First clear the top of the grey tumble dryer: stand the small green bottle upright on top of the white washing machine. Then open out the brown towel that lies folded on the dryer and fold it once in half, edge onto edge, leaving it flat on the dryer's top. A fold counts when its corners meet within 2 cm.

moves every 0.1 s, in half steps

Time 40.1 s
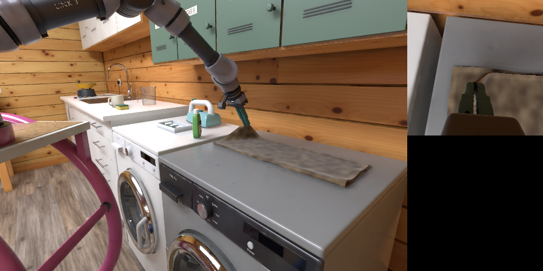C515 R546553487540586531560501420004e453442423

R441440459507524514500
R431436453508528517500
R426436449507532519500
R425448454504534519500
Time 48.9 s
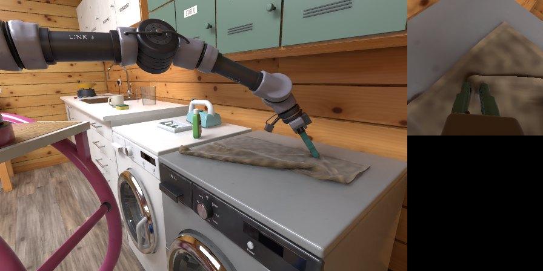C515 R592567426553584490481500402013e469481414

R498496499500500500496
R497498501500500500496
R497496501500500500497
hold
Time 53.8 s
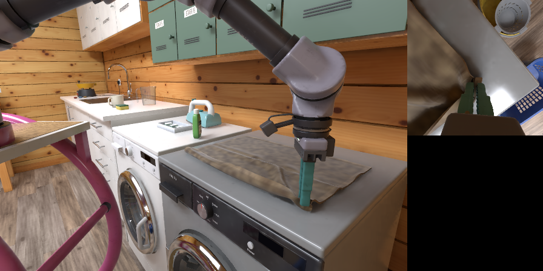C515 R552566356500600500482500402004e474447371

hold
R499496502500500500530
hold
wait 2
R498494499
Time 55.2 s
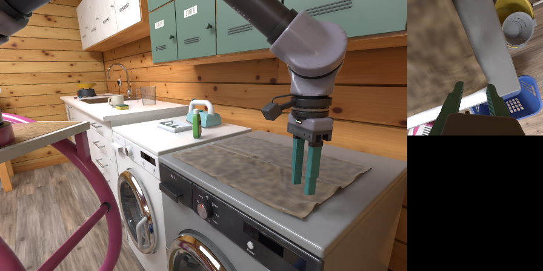C515 R549556354500600500521500402034e470438366

R489484495500462500500
R490484493500462500500
R489484495500462500500
R490484493500464500500
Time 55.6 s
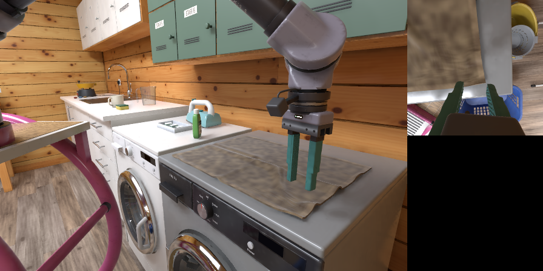C515 R548554352500600500547500412034e468434363

R491488496500470500500
R492488497500476500500
hold
hold
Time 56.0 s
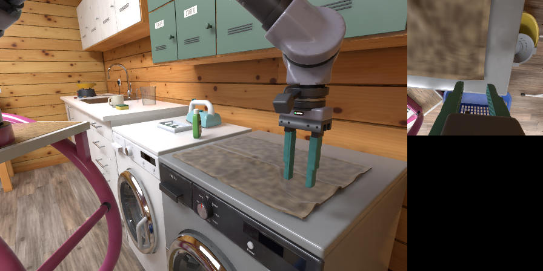C515 R547552351500600500561500421034e467432360

hold
R503518502500498500500
R507540504500496500500
R511558505500494500500
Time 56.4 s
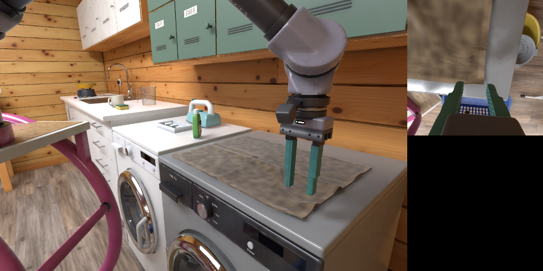C515 R548558352500600500563500422034e469435360

R511558505
R507548504
R502532504499498497500
R499524502
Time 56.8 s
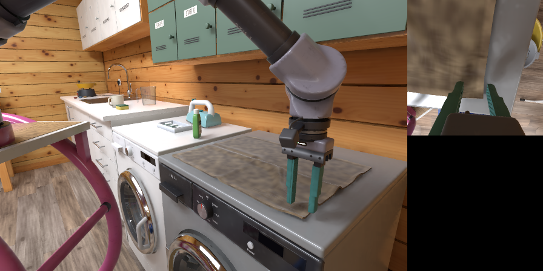C515 R549566352500600500564500423034e472443360

R499524502
R497514501
R499504502500500500500
hold
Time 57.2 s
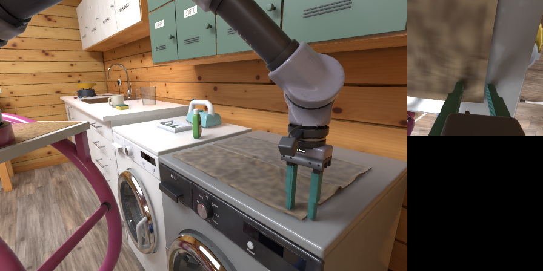C515 R549570352500600500564500424034e473445360

hold
R499498502500500500496
hold
hold
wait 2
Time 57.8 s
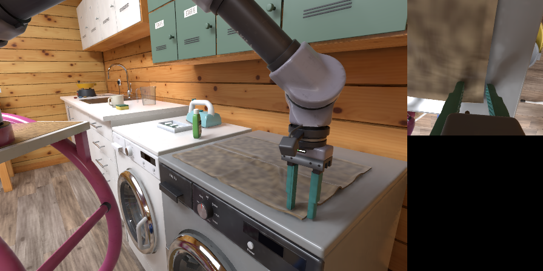C515 R549570352500600500564500424030e473445359

R498498499500500500496
hold
R498498499498500499496
hold
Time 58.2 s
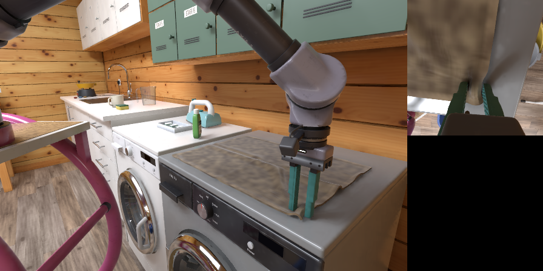C515 R549570352500600500565500424023e473445359

R499498502498500499496
R499498502500500500500
R500498500500500500496
hold
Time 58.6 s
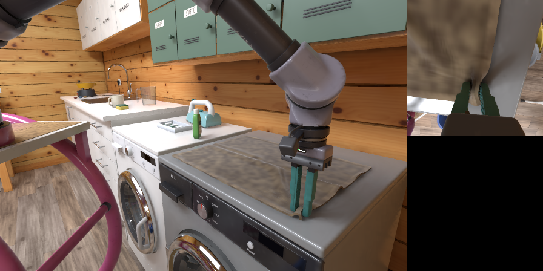C515 R549570352500600500565500424015e473445360

R498498499500500500496
hold
R497498501498500499497
hold
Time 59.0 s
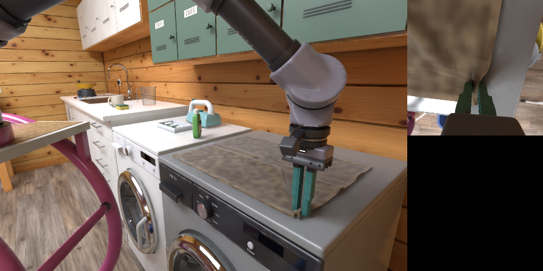C515 R549570352500600500565500424009e473445360

R497498501500500500497
hold
hold
R499496502
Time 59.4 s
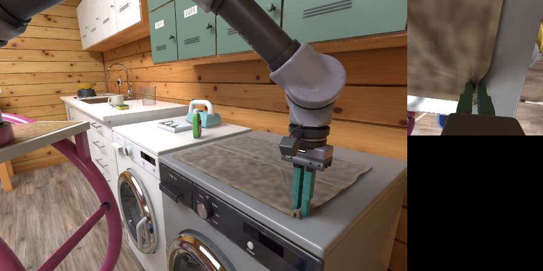C515 R549570352500600500565500424007e473445359

R498480511
R497460522
R495442533e484462528
R496440536
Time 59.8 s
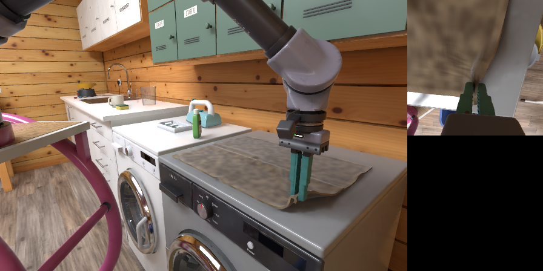C515 R549562357500600500565500424007e472441362

R497442534
R496454524
R496472514
hold
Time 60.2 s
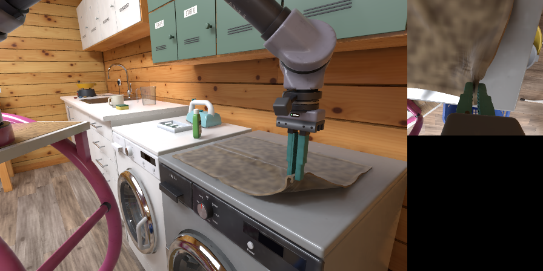C515 R549554361500600500565500424007e469435366

hold
hold
R486480517
R474460536
R461440556
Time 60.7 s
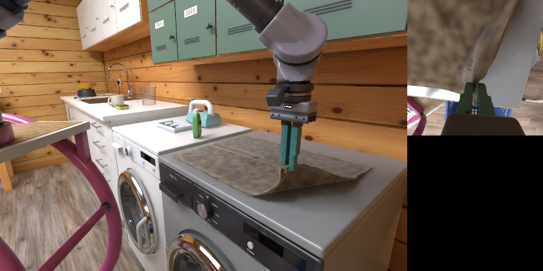C515 R545550366500600500565500424007e467431368

R453434565
R445430574
R441436576
R435448577
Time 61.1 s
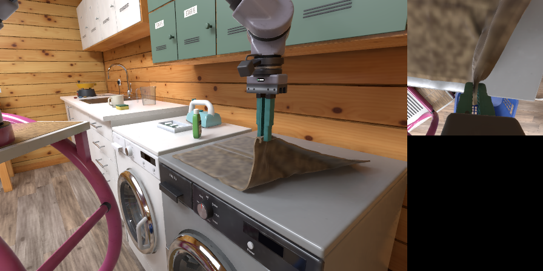C515 R535537381500600500565500424007e457418375

R430458579
R427462579
R426468581
R428482582
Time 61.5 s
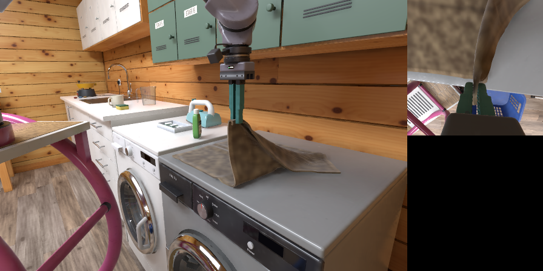C515 R520530397500600500565500424007e446407383

R427496584
R428514582
R428526582
R431532581
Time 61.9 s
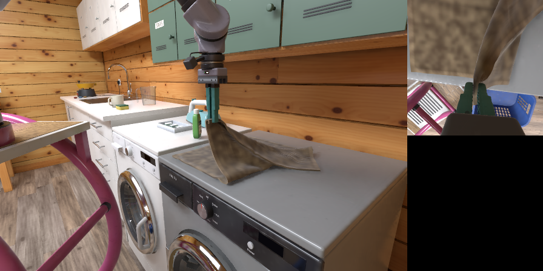C515 R506534414500600500565500424007e439404391

R433530578
R443526566
R457520548
R476510525
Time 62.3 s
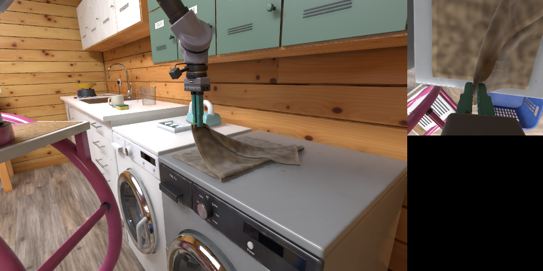C515 R495539426500600500565500424007e436404398

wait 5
R497498501
hold
hold
hold
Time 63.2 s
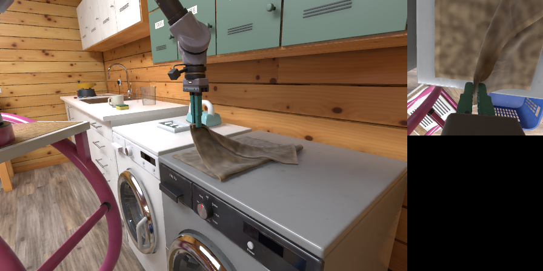C515 R495540426500600500565500424007e435404399

R479510515e491502518
R458526528500502500500
R446544536
R449556531
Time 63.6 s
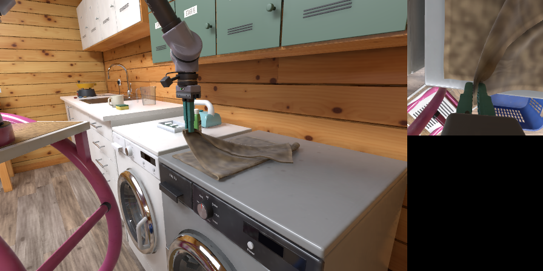C515 R487546431500600500564500423007e434405404

R456568527
R466570519
R475564513
R482550512
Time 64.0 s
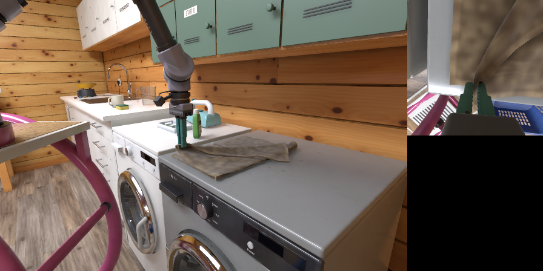C515 R481560435500600500564500423007e437412411

R486540515
R487534513
R490522508
hold
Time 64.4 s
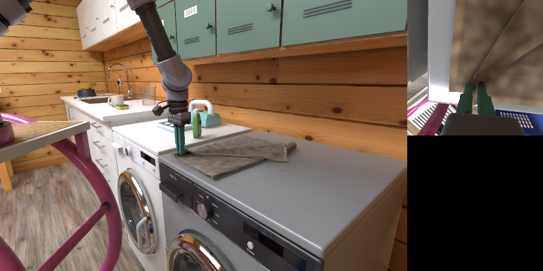C515 R479566437500600500564500423007e440417415

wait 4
R498498499
hold
hold
R498498499
hold
R498498499501500498515
hold
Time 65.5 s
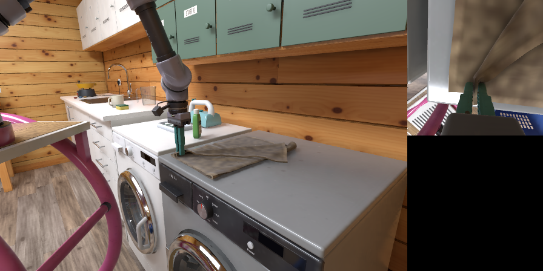C515 R479566437500600500564500423007e440417414

hold
hold
R500492500500502500512
R504470498
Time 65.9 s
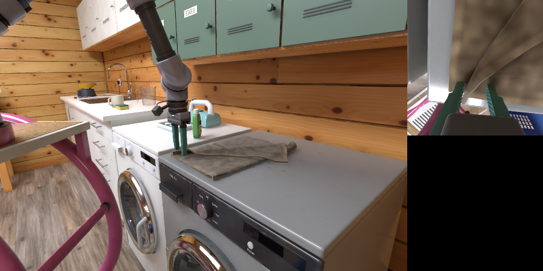C515 R479566437500600500563500423034e440416414

R512448496500502500500
R541450491502514497500
R574468486503528495500
R596484481504538493500
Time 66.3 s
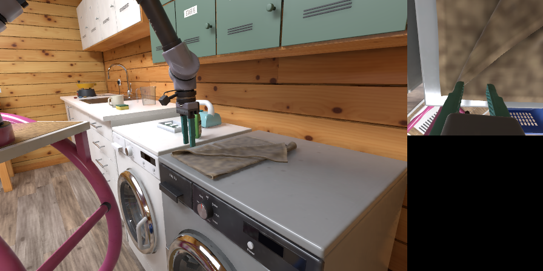C515 R490557435503600502553500415034e439413411

R602488483505540492500
R605490482504540491500
R604490484504538491500
R604490484505538492500
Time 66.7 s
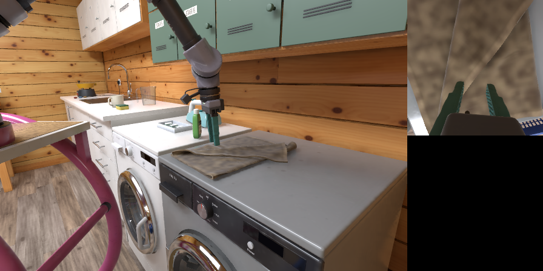C515 R511556432509600503528500404034e445418410

R602490483505538492500
R604490479505540492500
R602490483504538491500
R603492481504538491500
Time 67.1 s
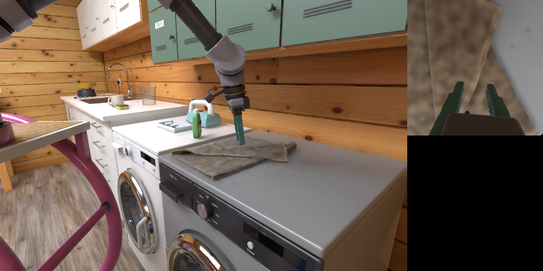C515 R533554428515599503500503400034e451426410

R602490483505538489500
R603490481507538490500
R600490482505538492500
R582492484504532493500e528556509
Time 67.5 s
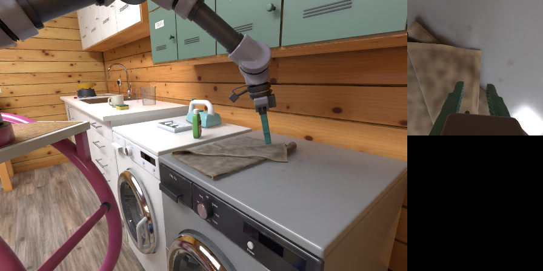C515 R554553424521598501474507404034e458437410

R559492490502522494500
R532494495502512494500
hold
hold
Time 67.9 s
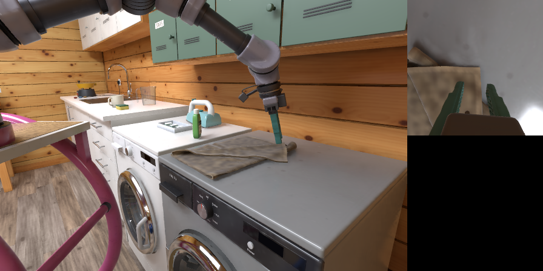C515 R560553423524597501467509406034e461443411

R497496501500500500500
hold
hold
R500514500497492501500
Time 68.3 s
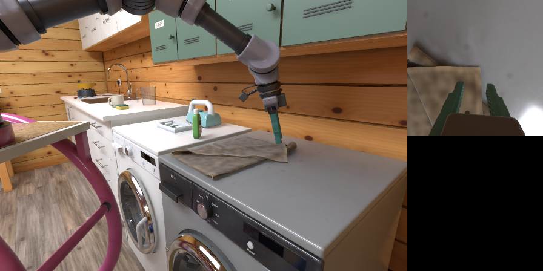C515 R560553423524597501467509406034e461443411

R503534502492486502500
R505550503489480502500
R507552504489478502500
R506544502492482502500
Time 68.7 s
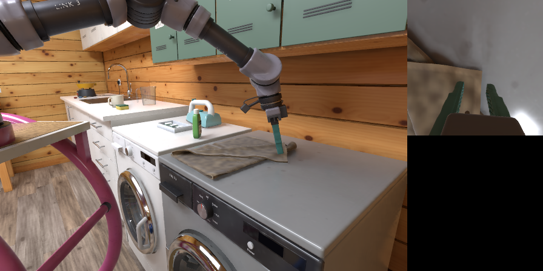C515 R562563424522598497480501402034e464451412

R502534501
R499526502498498499500
R498524499
R498514499
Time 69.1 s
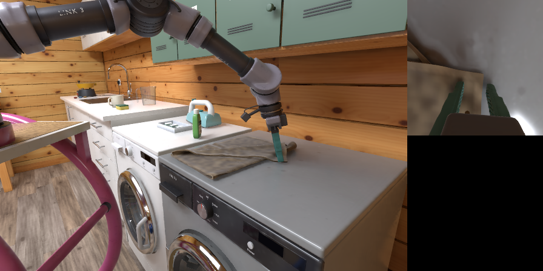C515 R562569424522597496482500402034e465457413

hold
hold
R497498501
R497498501500500500496
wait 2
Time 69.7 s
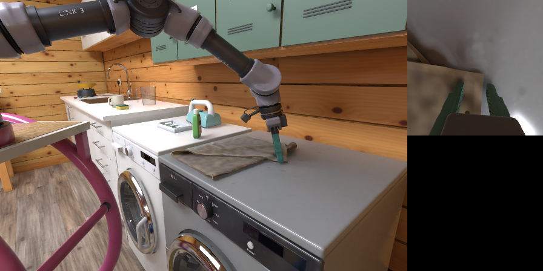C515 R562569424522597496482500402032e465457413

hold
R498498499500500500496
hold
R498498499500500500496
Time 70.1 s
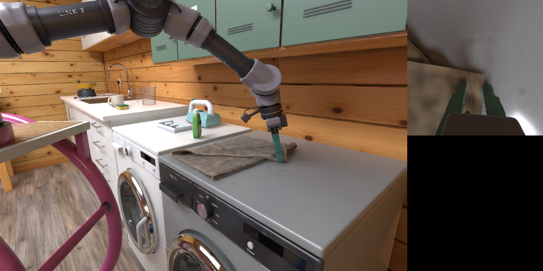C515 R562569424522597496482500402026e465457413

hold
R498498499500500500496
hold
R498498499498500499496
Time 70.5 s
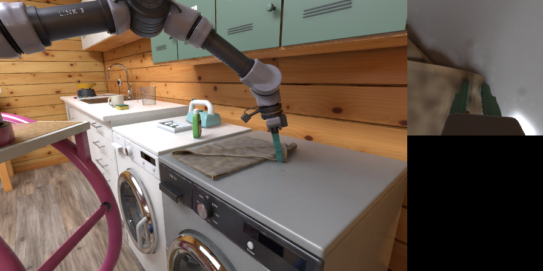C515 R562569424522597496482500402018e466457412

hold
R497498501500500500496
hold
R498498499500500500497
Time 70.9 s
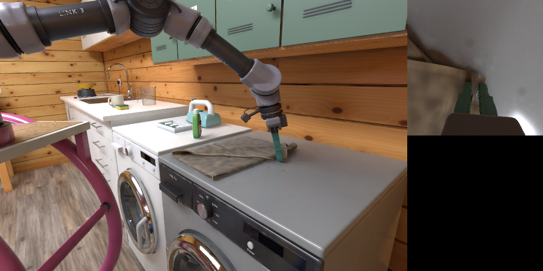C515 R562569424522597496482500402008e465457413

hold
R498498499500500500497
hold
R497496501
R493480507503500499500
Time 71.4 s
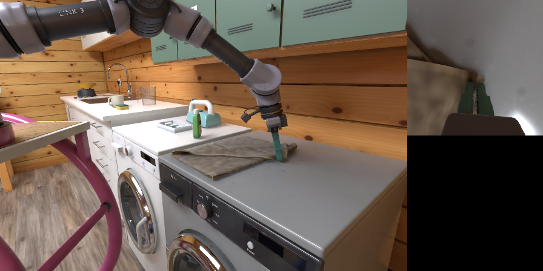C515 R562569424522597496482500402005e465457413

R486460515506502499500
R482440520510502499500
R480434523510502499500
R482440520510502499500
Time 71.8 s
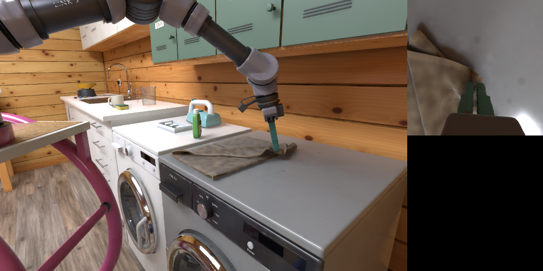C515 R560561427522597500481505402005e462448412

R485452519507502500500
R492472509504502501500
R495486504
hold
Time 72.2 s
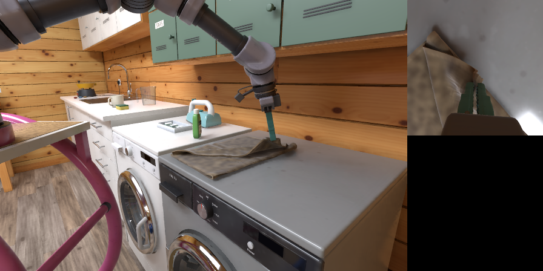C515 R557553430523597504480509402005e460442411

hold
hold
R498484506502492497500
R498472513503484495500
R499454521504474493500
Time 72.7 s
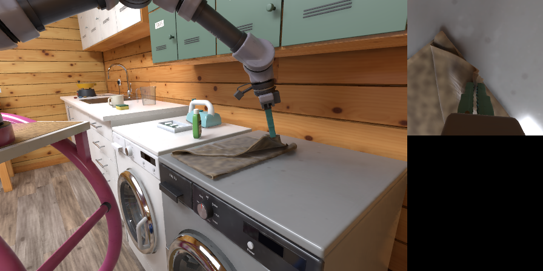C515 R557550432524597507487511401005e460440410

R498448525505470492500
R497442527505466492500
R494448532507466493500
R493452536507466490500
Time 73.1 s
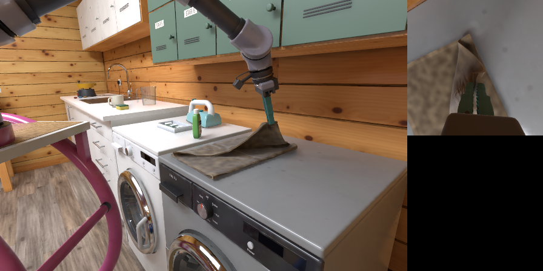C515 R557540438527595517511515402004e458432404

R491456544508466488500
R486464555507468485500
R483470563506470483500
R479480570505470482500
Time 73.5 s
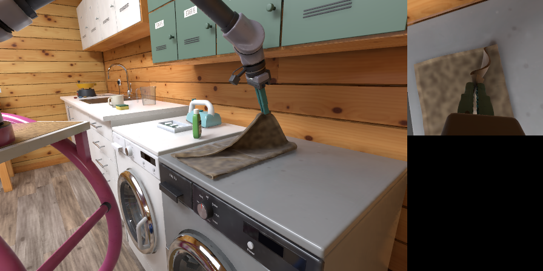C515 R554533450532591528534516408004e456427401

R479486570504470479500
R480498568501472479500
R479504565497474479500
R481508555495478482500
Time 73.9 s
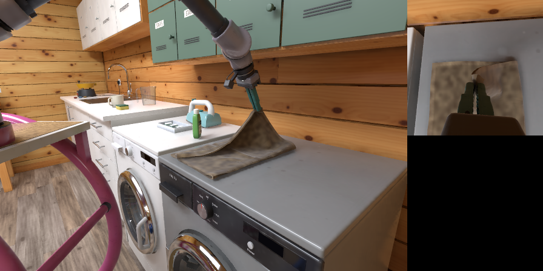C515 R551533463538586534554510416004e455425402

R485506538496484488500
R492502519497492493500
R496498507499496497500
hold
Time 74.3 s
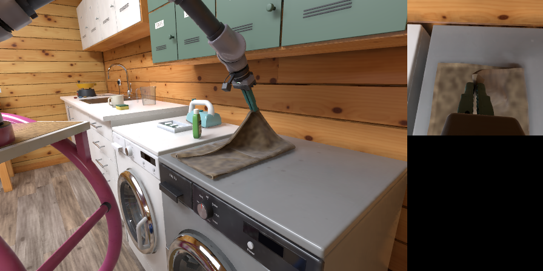C515 R549534467540585535559506419004e454426404

hold
hold
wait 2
R488502523499498497500
R477510547498494496500
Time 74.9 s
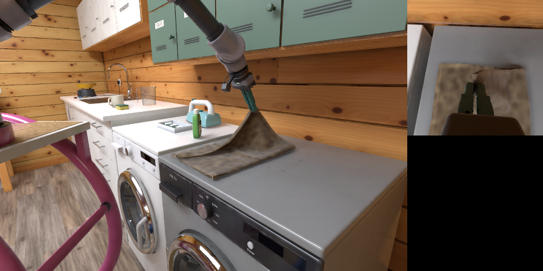C515 R549534468540584535559506419004e454426405

R474528569496494495500
R481546573495496492500
R490566570494498494500
R502572556494500498500
